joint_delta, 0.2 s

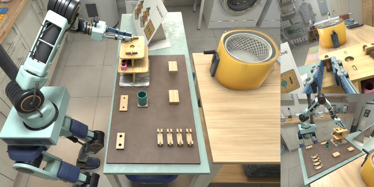R joints -45 46 44 111 -107 96 -37, 385 450 240, 96 0 -27, 0 -100 -1, 22. Torso joints 329. Base. Camera 515 -478 953, -6 61 -79, 100 3 -5

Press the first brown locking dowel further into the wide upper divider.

R501497501507498497502478 B500500500
